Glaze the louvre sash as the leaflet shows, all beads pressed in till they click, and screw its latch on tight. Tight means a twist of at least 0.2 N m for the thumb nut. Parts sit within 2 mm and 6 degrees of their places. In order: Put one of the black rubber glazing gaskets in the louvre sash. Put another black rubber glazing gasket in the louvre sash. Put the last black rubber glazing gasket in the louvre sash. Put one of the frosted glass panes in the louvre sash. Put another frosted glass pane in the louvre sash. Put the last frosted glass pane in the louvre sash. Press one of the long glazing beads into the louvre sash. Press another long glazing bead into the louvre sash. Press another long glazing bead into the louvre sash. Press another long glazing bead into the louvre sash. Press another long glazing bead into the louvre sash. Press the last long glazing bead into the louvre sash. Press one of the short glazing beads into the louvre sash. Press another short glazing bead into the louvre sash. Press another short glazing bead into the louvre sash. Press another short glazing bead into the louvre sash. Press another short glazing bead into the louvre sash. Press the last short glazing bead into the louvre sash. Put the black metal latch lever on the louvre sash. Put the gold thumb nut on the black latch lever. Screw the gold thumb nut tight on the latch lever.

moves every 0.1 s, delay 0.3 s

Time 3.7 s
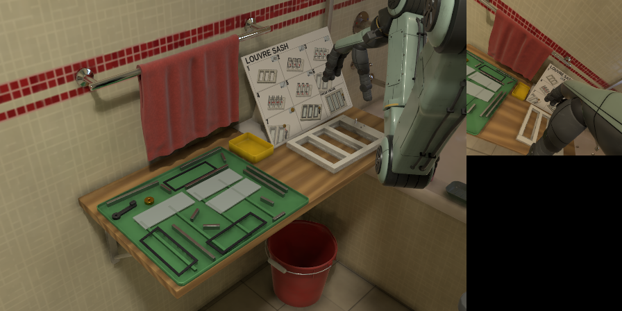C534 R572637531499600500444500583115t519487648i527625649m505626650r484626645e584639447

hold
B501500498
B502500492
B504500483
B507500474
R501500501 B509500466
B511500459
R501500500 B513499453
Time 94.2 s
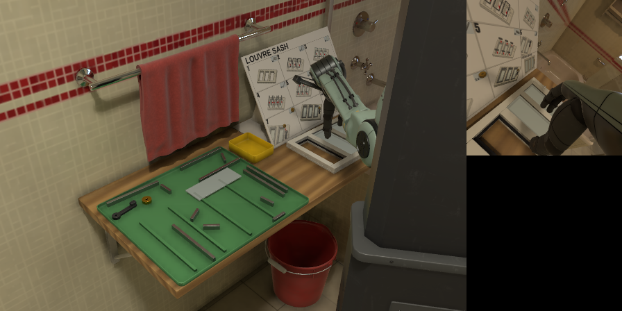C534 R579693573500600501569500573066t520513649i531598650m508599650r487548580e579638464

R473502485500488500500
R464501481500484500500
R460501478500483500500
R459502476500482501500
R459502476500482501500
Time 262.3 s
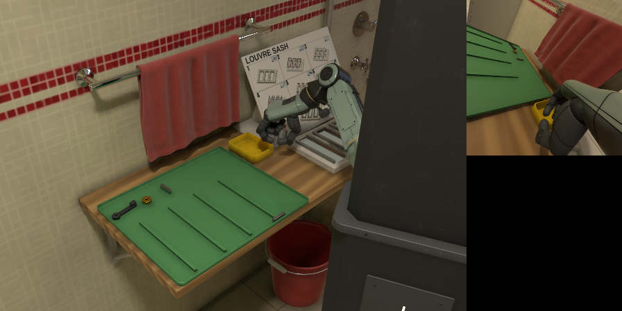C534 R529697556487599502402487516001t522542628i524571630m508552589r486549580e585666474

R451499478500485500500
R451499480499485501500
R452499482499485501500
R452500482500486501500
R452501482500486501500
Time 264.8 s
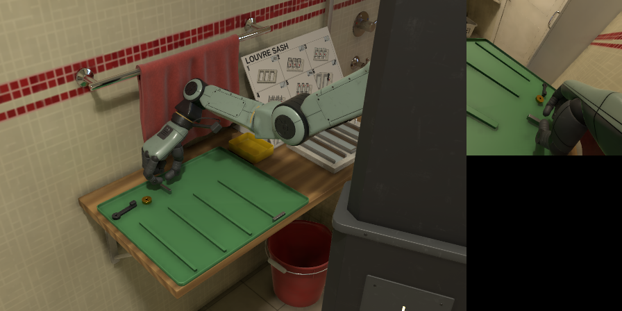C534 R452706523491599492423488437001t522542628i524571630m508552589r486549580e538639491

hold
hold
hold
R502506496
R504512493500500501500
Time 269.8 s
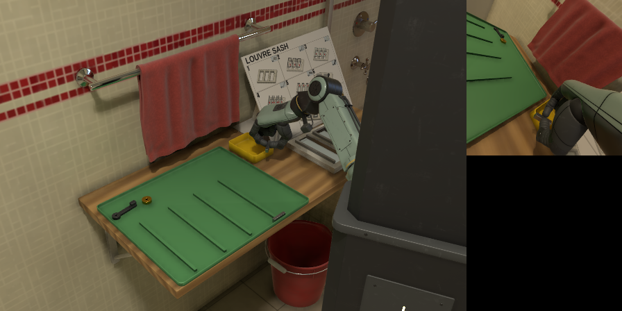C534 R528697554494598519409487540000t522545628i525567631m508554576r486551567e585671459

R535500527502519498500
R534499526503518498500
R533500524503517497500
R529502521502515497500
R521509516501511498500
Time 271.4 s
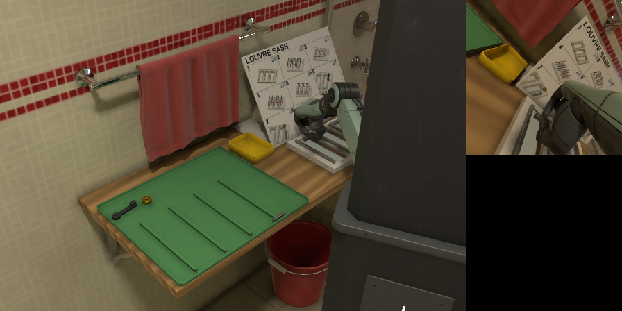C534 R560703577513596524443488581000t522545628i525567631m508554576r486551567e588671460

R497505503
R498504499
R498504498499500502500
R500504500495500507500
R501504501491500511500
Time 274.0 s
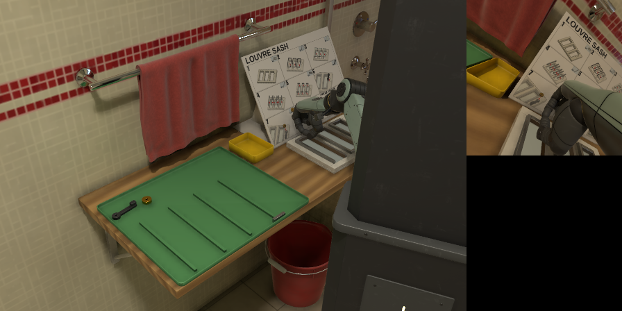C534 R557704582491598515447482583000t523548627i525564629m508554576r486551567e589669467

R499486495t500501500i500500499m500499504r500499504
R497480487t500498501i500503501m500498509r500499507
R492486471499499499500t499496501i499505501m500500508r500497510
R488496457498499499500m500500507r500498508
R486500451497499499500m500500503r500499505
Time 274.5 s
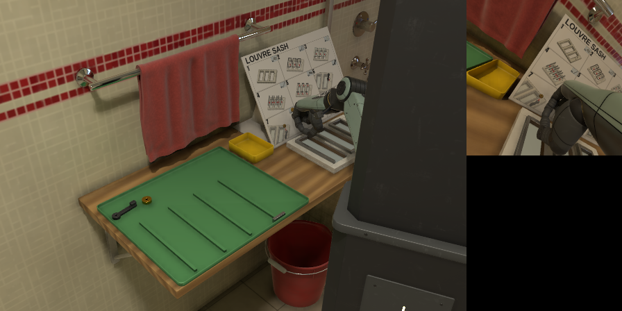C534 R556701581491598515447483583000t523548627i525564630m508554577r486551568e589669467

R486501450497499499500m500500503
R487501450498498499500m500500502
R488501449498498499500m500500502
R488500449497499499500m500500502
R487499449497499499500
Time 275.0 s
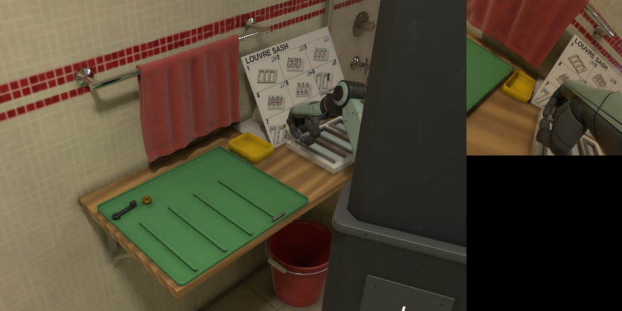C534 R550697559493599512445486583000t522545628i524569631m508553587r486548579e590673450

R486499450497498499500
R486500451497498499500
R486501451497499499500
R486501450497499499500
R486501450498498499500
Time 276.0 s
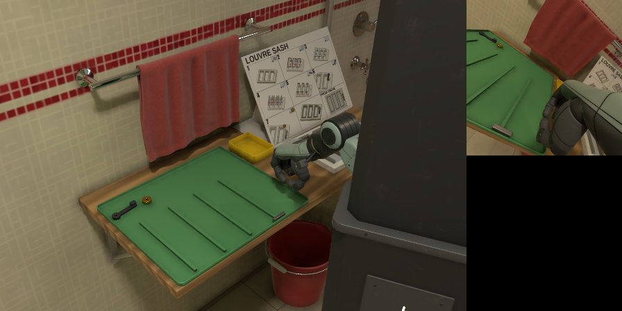C534 R536697504497600506441494581000t522544628i524569631m508553590r486548579e609670416

R499519494
R499513498
R499506500
hold
hold
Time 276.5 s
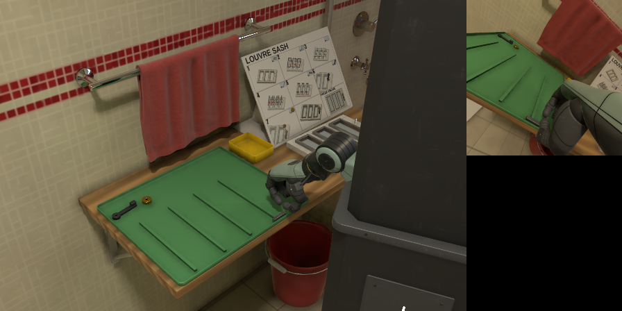C534 R533704491498600503440496580000t522544628i524569631m508553590r486548579e619667414

R497506499
R495512497
R496513498
R498510499
R499505499
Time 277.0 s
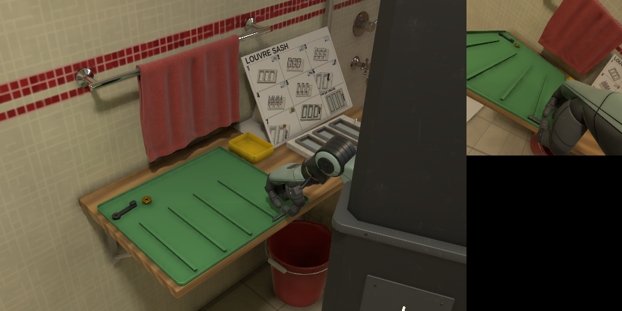C534 R532706491498600503440496580000t522544628i524569631m508553590r486548579e620667414

hold
hold
hold
Rt500503500i500496500
Rt501504500i501495500
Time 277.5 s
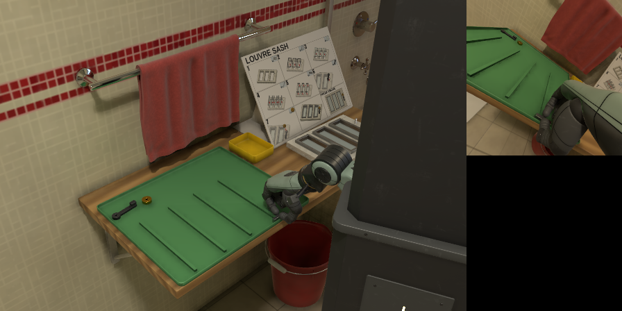C534 R531710490498600503440496580000t522544628i524569631m508553590r486548579e621667415

Rt501504500i501495500
R501501500t501501499i501498498m500500499
Rt501503498i501496497m500500497r500500498
Rt501505497i501495496m500499496r500500496
R499498504m500500496
R498492510m500500496r500500497
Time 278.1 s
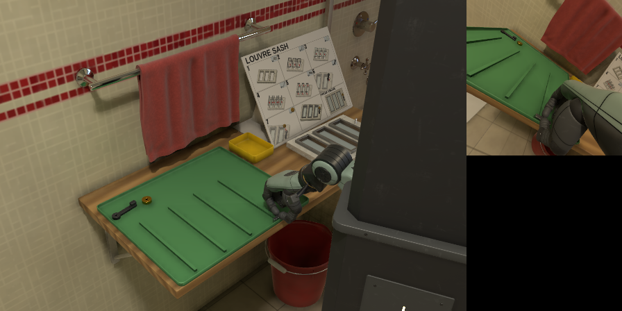C534 R531710490497600503440496580000t522545629i525567632m508553590r486548579e621667415

R496490517m500500496r500500497
R493494525
R493500525m500500496r500501497
R495503519
R498505511m500500496r500501497
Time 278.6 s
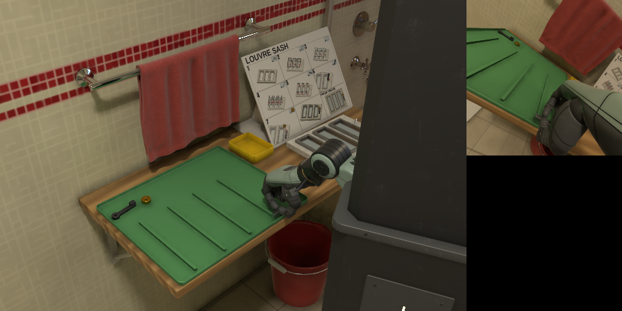C534 R530708494497600503440496580000t522545629i525567631m508553583r486549574e616668416

R499507504
R500506500t501506497i500496498m500501498r500501497
R500503499
hold
R500501500m500501499r500501499
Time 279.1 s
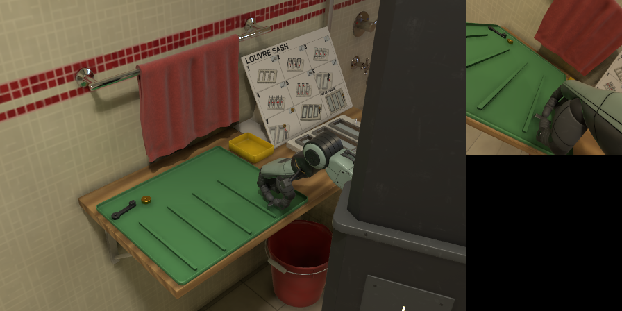C534 R528710503498600503440496580000t522545629i525566630m508553577r486550570e609671419

hold
hold
Rt501504498i501497499
Rt500501500i500499500
Rt500499500i500501500
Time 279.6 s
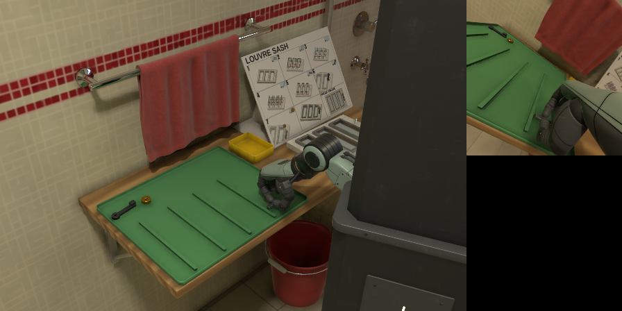C534 R528710503497600503440496580000t522546629i525566630m508554576r486551567e609670419

hold
Rt500498500i500501500
Ri500502500
Rt500497500i499503500
Rt500497500i499504500m500499505r500498505
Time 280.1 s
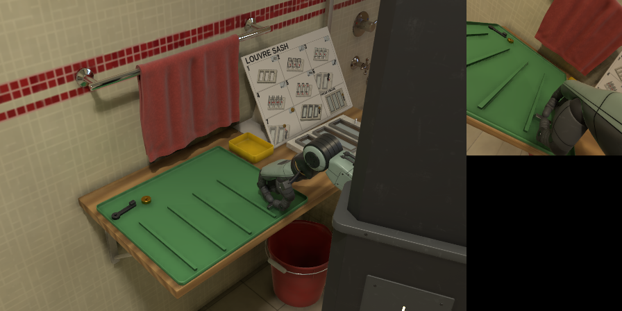C534 R528711503498600503440496580000t522545629i525567630m508554576r486552567e609670419

Rm500498509r500499506
Ri500502500m500498509r500499506
R500499500t500499500m500500507r500499506
R500495501502500502500m500499504r500499505
R499491501504499503500m499500503r500499504
R499492501504499503500
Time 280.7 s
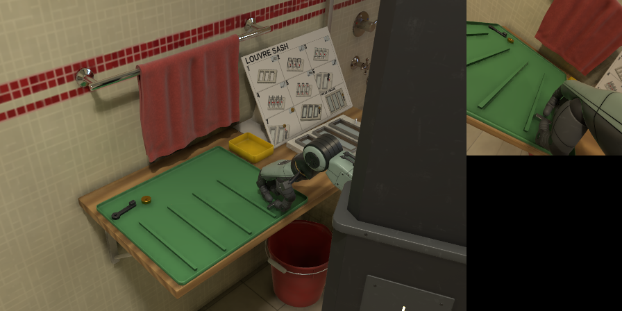C534 R528711503498600503440496580002t522541629i524571630m508552584r486550573e609670419

R499496501504499503500
R500499500503500502500m500501501r500500501
hold
R500500500
hold
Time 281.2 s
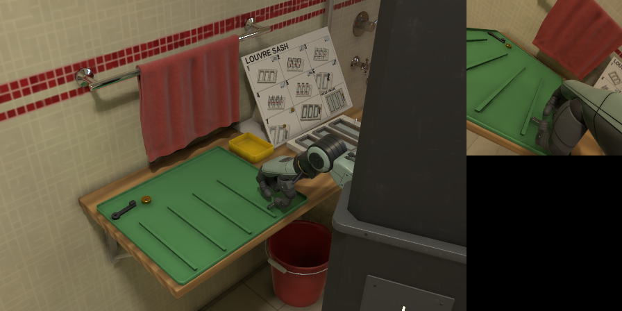C534 R527708503493599509440489579002t522541629i524572630m508552589r486548579e612670417

R500501500
R501504499500499500500
R503508497
R502508498
R500506499
R500504500
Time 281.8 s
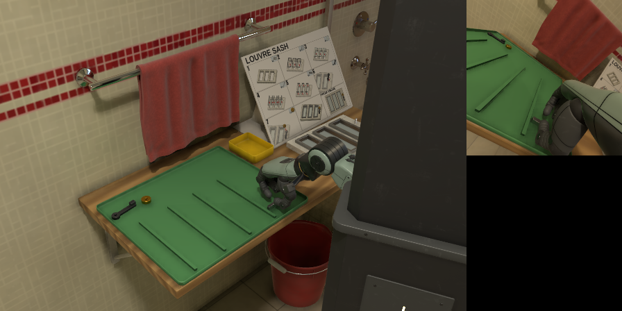C534 R527708503492599510440487579003t522541629i524572630m508553590r486549580e613669416

R500502500
hold
hold
Rt500503500i500497500
Rt500505500i500496500
Ri500496500
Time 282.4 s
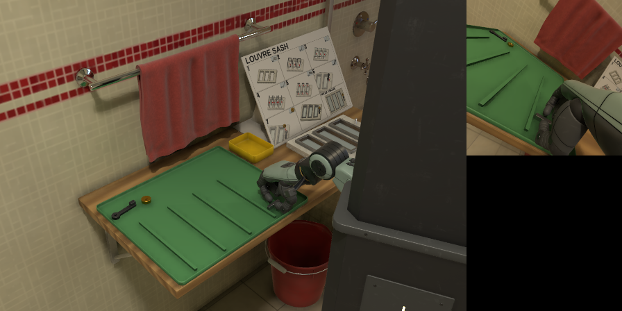C534 R528711503492599510439488579003t522541629i524572630m508553590r486549580e613669415

Rt500503500i500496500
Rt500498500i500500501
Rt500501499i500499499m500500499r500500499
Rt501503498i501497498m500500496r500500496
Rt501504498i501496498
R500499500m500500496r500500496
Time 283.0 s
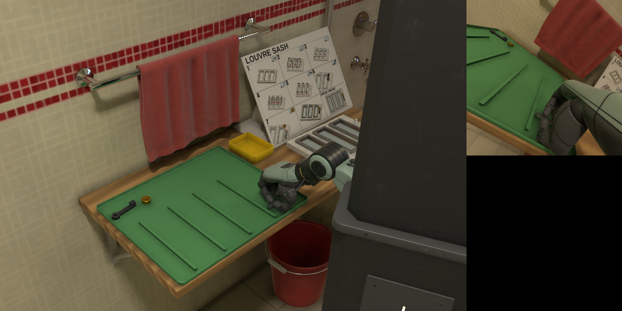C534 R528711503492599510439487579000t522545629i524568631m508553590r486549580e613669415

R500496500t500504498i500496498m500500496r500500497
R500493500m500500496r500500497
R500491500m500500496r500501497
R499485501m500500496r500501497
R500474501
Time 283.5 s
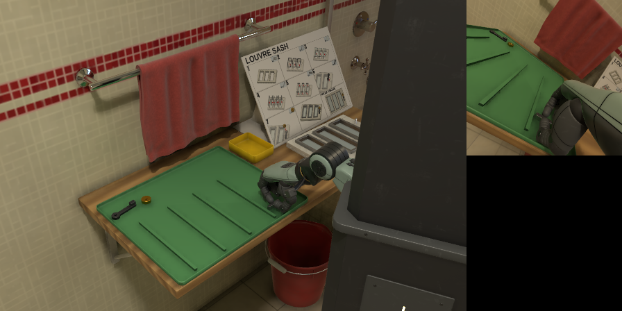C534 R528710503492599510439487579000t522545628i525567630m508553584r486549574e613669415

R508472509501501498500m500500497r500501497
R521479523503502495500
R531488532504502494500m500501498r500501498
R535494535505503493500
R537498536505503493500
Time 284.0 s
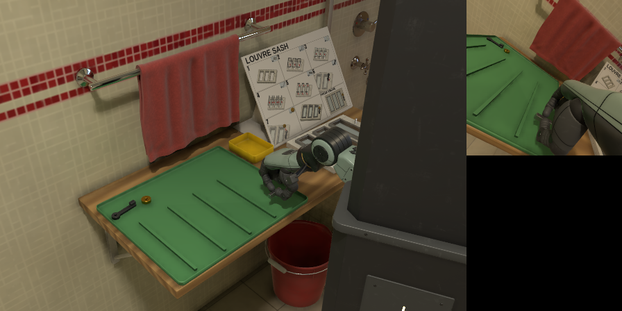C534 R529700504493599511440487579000t522545628i525568630m508553578r486550570e611670416

R538500538504502494500
R538500539504502494500
R537500539503502495500
R536500538503502496500
R537500537
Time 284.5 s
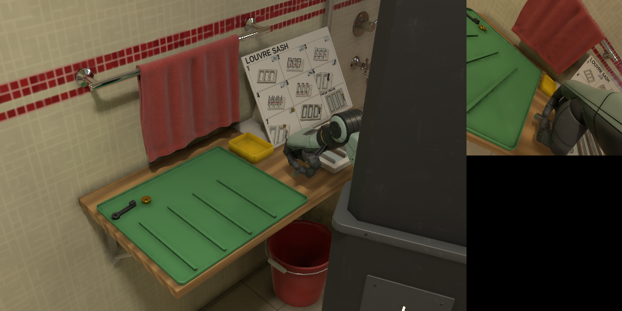C534 R548697523504598518441488580000t522545628i525568630m508554576r486551568e601671418

R537501536502501498500
R536500534502501497500
R530503528
R521510521501501498500
R513514512
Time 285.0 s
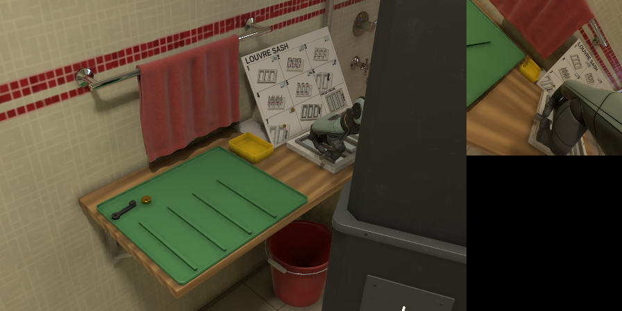C534 R569697544510597522443487581000t522545628i525568630m508554576r486551568e593673429

R505513505
R501510501
hold
hold
hold
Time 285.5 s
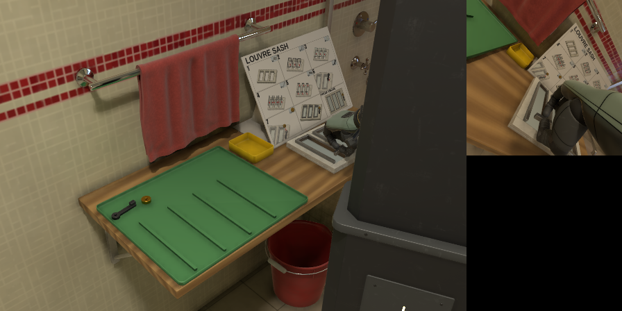C534 R580701554512596523443488581000t522545628i525568630m508554576r486551568e592674437

R501503498505500502500
R502506496509500505500
R500506495507500504500
R498504497502500502500
R498504500496500505500
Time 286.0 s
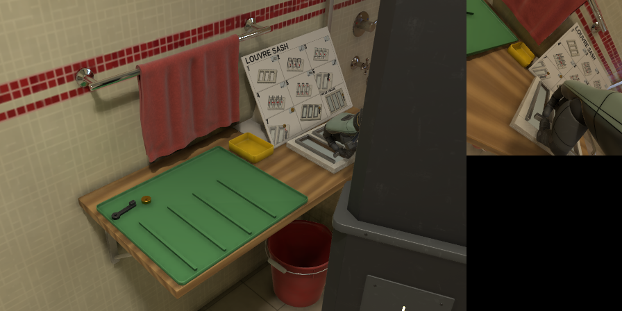C534 R580703554512596525443487581000t522545628i525568630m508554576r486551568e592674434

R501505501491500510500
R503505501490500512500
R503504501490500511500
R502504501494500507500
R501505501
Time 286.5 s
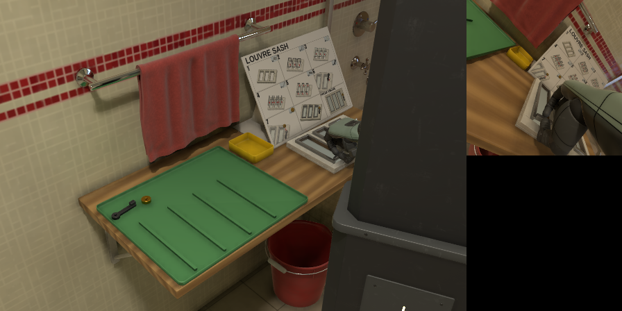C534 R579705553503596528445479581000t521545628i525568630m508554576r486551568e592673432

R501506500
R501506500
hold
R501504500
R501502500
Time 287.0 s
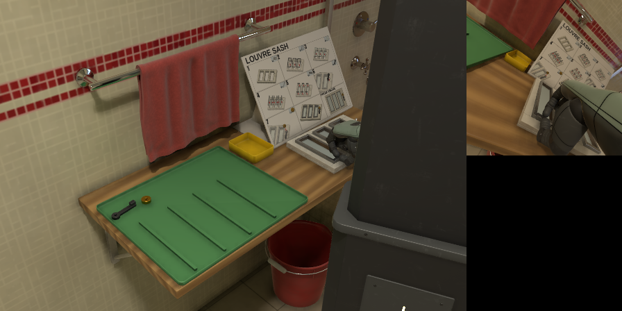C534 R580708553490598517448480583000t521545627i525568630m508554576r486551568e592674437

R501500500
R501498500
R500497500t502504499r500501499
R500495500
R500493500
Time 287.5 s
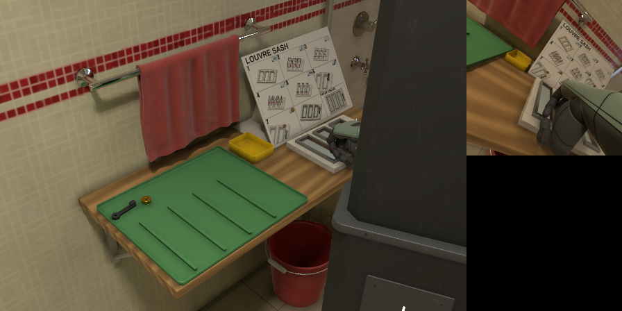C534 R580708552490598517448481583000t521545627i525568630m508554576r486551568e592674437

R500490500
R500488501t500505498i500497499
R500493500i500498500
R500498500t499498502i499501502m500499514r500497513
Rt500502502i500498502
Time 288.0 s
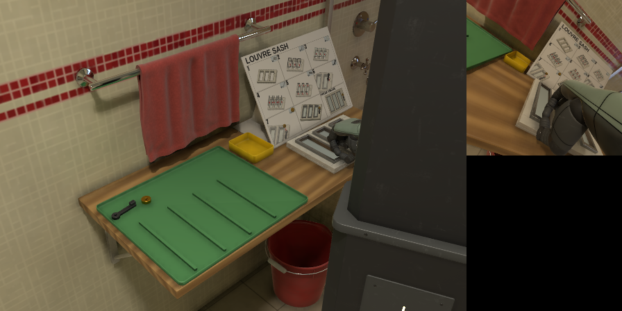C534 R580705553490598517448480583000t523548627i525565629m508554576r486552567e592674438

Rt500500501i500500501m500500509r500498509
R500499500t501504498i501496498m500500499r500500499
R499497501502500497500t500506497i501494497m500500496r500500496
R499495501504500495500m500500496
R499496501506500492500m500500496r500500497
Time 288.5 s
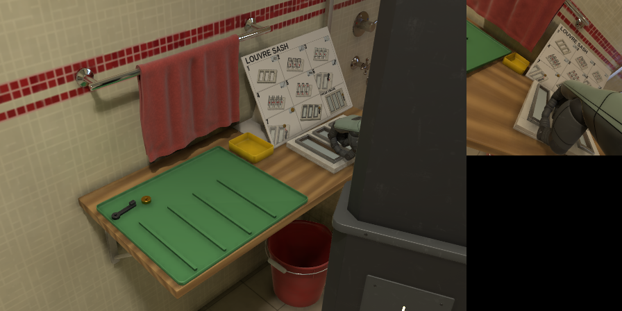C534 R580704553491598517448481583000t522548629i525564631m508552589r486549579e592674438

R498498501508500491500m500500496r500500497
R498499501508500492500m500500496r500500497
R499501501506500493500m500500496r500501497
R499503500504500495500m500500496r500501497
R499504500m500500497r500501497
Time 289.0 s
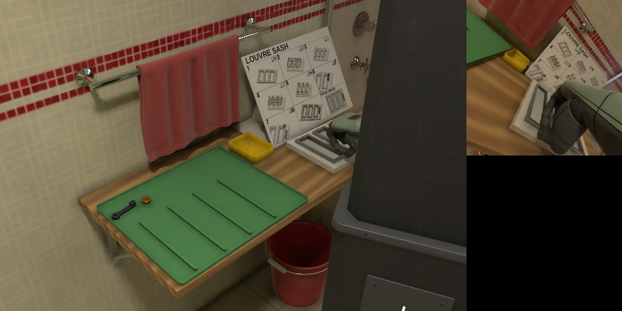C534 R580702554501597525446479581000t522549629i525563631m508553583r486549574e592674434

Rm500501497r500501497
Rr500501498
Rm500501499r500502498
R500500500
R499498500
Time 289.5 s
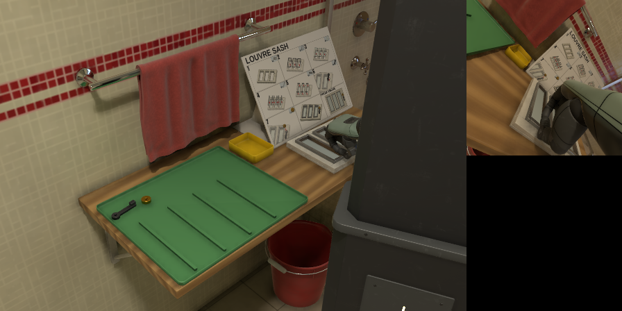C534 R580703554508595531444478580000t522549629i525563631m508553577r486550569e592673431

R496488498t501501498i501499498m500500502r500499503
R490480496t500495499i499505499m500499505r500497508
R474485490499499500500t500491501i499509500m500499511r500498507
R459495485498498501500t500492501i499508501m500501509r500498508
R453498482497498501500i499505501m500500507r500499506
R453498481497498501500m500499504
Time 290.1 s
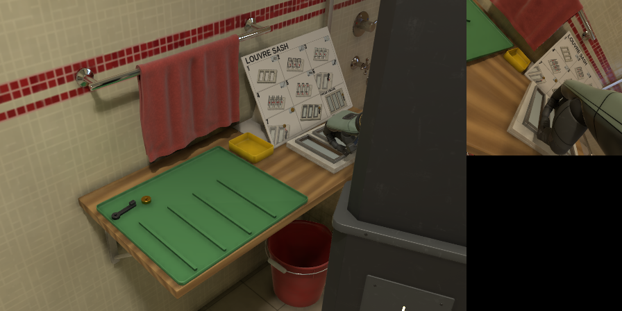C534 R578698553508595532444478580000t522548628i525565630m508553578r486550571e592673431

R452499482497498501500m500499502
R451500482497498502500
R452501483498498502500
R454501484497497502500
R454501484497497502500
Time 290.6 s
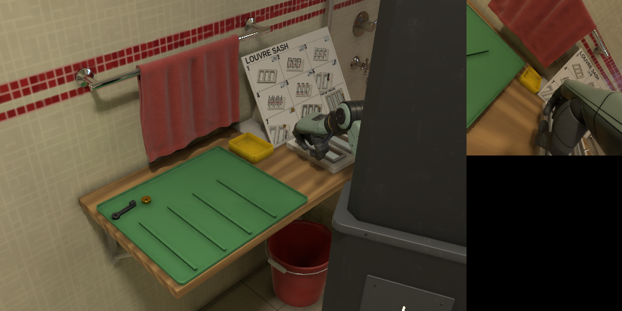C534 R553696544507596527442482579004t522540629i524573631m508552589r486548580e594673429

R454501483497498502500
R453501483497498502500
R453501482497498501500
R452499483497498501500
R451499484497497502500
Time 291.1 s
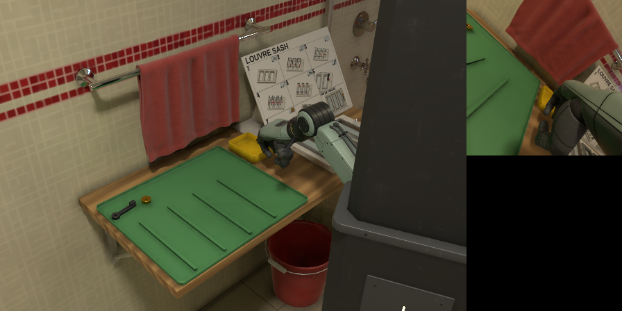C534 R527697534504597523439484578004t522539629i524573631m508552589r486548580e594674435

R451501484497497502500
R451502482497498501500
R452502481497498501500
R453502480497498502500
R453501481497498502500
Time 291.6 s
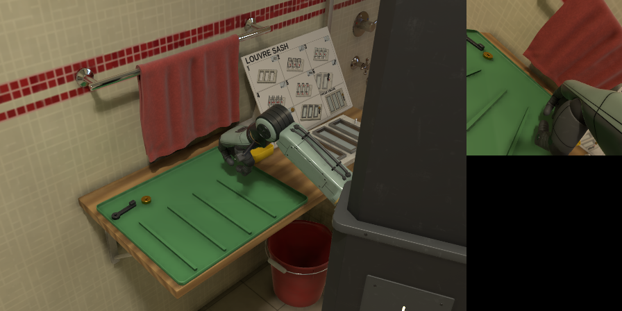C534 R500697525501598518437487576004t522539629i524573631m508552589r486548580e584673443

R452499482497498502500
R452498482497498502500
R453499481497498501500
R454500482497498501500
R454500483497498502500
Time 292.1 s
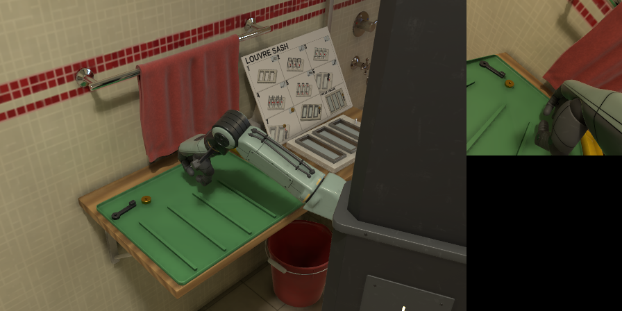C534 R476698516499599514435489575004t522539629i524573631m508552589r486548580e569670449

R453500484497498502500
R454500484497498501500
R457501484497498501500
R462504486498498502500
R476512492
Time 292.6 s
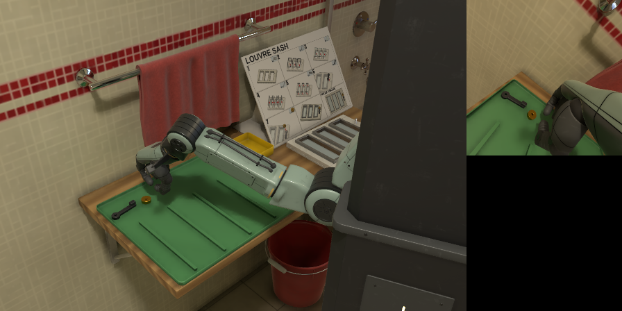C534 R447698505498600507432493573004t522539629i524573631m508552589r486548580e550663452

R490520497
R498519500
R501513501
R501506501
R501502501
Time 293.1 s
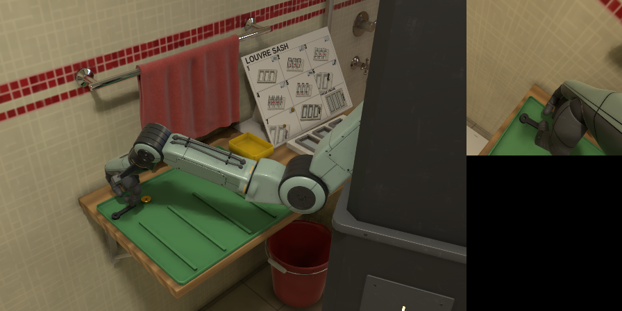C534 R430704498497600504430495572004t522539629i524573631m508552589r486548580e538657453

hold
hold
R497506497499501500500
R495512495
R496511496
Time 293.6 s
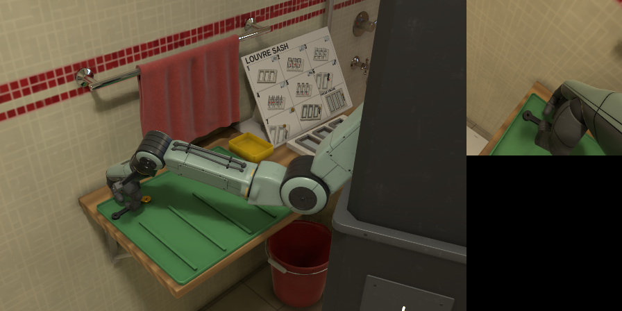C534 R430707499496600504430494572004t522539629i524573631m508552589r486548580e539657453

R499508499
R500505500
hold
hold
Rt500502500i500498500
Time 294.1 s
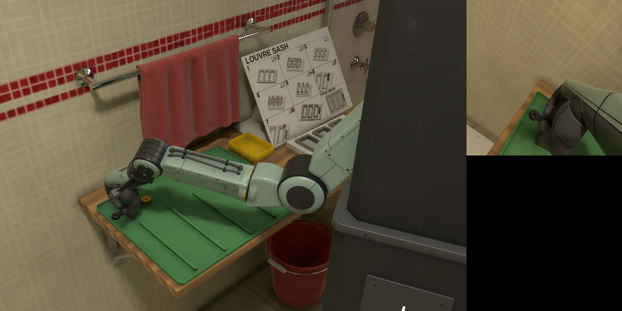C534 R429712497496600504431495572004t522539629i524573631m508552589r486548580e537656453

Rt500505500i501495500
Ri501495500
Rt500504500i501495500
Rt500500499i500499499
Rt500502498i500497497m500500497r500500497
Rm500499496r500500496
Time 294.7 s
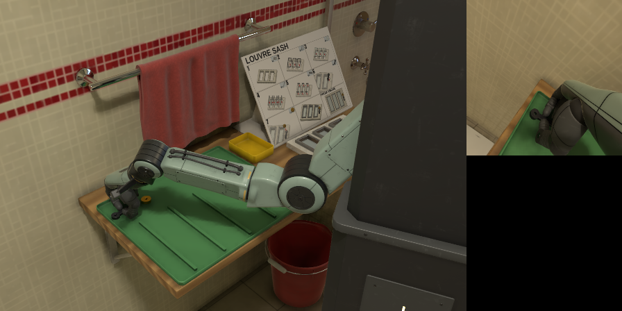C534 R429712497496600504431495572000t522543629i525570631m508552589r486548580e537656453

R501497500t501504498i501496498m500500496
R501494499m500500496r500500497
R500492500m500500496r500500497
R500489500m500500496r500500497
R500479500m500500496r500501497
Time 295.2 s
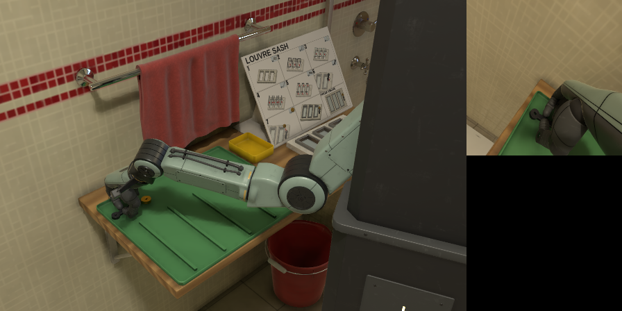C534 R429711497496600504431495572000t522543628i525569630m508552585r486548576e538656453

R503471502500501500500m500500496r500501497
R516473510500505500500
R531482519500509500500m500501498r500501497
R540490524500511500500
R544496525500512499500m500502498r500501498
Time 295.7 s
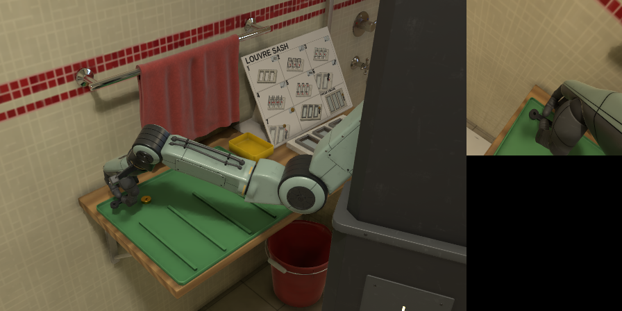C534 R430701498496600504432494573000t523543628i525569630m508552578r486549571e538656453

R546500525499513499500
R546501526500513499500
R546501527500513499500
R546499527500513499500
R546498527500513499500
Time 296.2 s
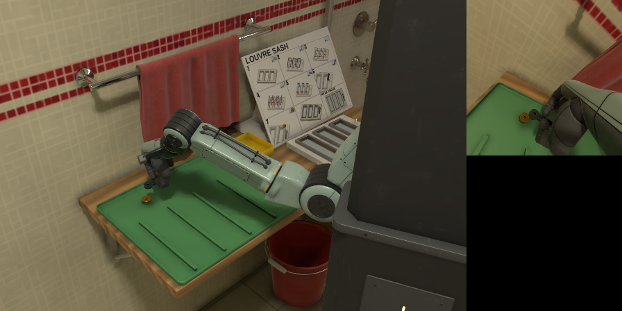C534 R453697511496600504450494586000t523543628i525569630m508554576r486551568e550663454

R545499527500513499500
R545499526500513499500
R545499526501513499500
R545500525501513499500
R546500525500513499500
